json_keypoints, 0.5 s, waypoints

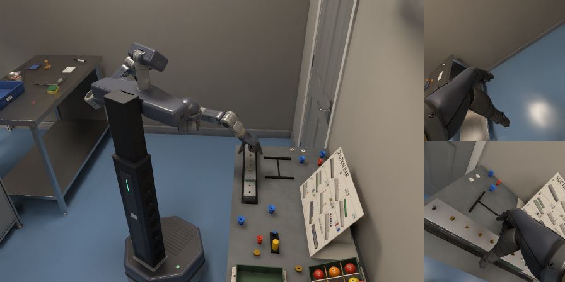R 330 -416 951, 1 0 -100, 49 -87 1, 72, tips 15 -12 123, 15 106 124, 6 43 74, -10 40 66, -21 39 60. L 426 451 1071, 0 -1 -100, -82 -57 0, 96, tips 15 12 123, 21 -106 124, 4 -106 125, -13 -107 122, -28 -104 102. Base. Camera -975 -1102 2023, 67 48 -56, 57 -82 -2
{"right": {"points": [328.1, -415.5, 1070.8, 307.5, -375.6, 950.4, 352.4, -455.7, 951.2], "thumb": [15.1, -12.4, 122.7], "index": [15.0, 105.6, 123.7], "middle": [6.3, 43.3, 74.2], "ring": [-9.8, 40.4, 65.9], "little": [-21.0, 39.3, 59.5]}, "left": {"points": [425.6, 451.5, 1191.5, 377.9, 417.8, 1071.7, 473.2, 483.9, 1071.3], "thumb": [15.1, 12.0, 123.1], "index": [21.1, -105.7, 124.2], "middle": [4.0, -106.2, 125.3], "ring": [-12.5, -106.9, 121.5], "little": [-28.1, -104.4, 102.2]}, "base": [0.0, 0.0, 0.000]}

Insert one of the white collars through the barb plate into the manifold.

{"right": {"points": [401.6, -462.6, 1070.7, 384.9, -436.3, 950.5, 420.8, -489.2, 950.9], "thumb": [15.1, 2.6, 124.7], "index": [16.0, 78.0, 107.7], "middle": [6.3, 43.3, 74.0], "ring": [-9.9, 40.4, 65.7], "little": [-21.6, 39.3, 59.6]}, "left": {"points": [425.8, 451.3, 1191.5, 378.1, 417.6, 1071.7, 473.4, 483.7, 1071.3]}, "base": [0.0, 0.1, 0.000]}
